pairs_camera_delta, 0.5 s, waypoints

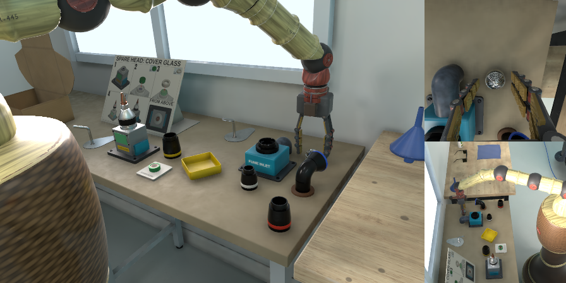R 305 25 1016, 9 90 43, 84 16 -51, 68. Base. Camera 515, -8 -90 -43

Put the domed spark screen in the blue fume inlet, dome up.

position x=-1 y=+0 z=-1 | base forward=+0 left=+0 turn_left=+0.0
